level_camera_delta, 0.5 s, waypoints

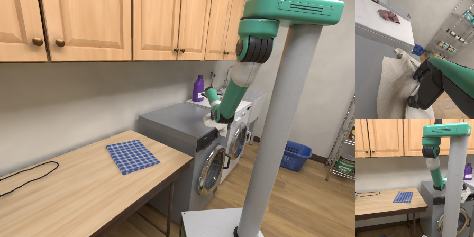R 362 523 1492, -1 100 3, 86 -1 50, 57, tips 20 21 153, 30 97 155, 6 99 154. Camera 1393, 3 35 94, 100 -8 0

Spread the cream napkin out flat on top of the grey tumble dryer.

R449504516500491499503t503496500i500500500m500498500
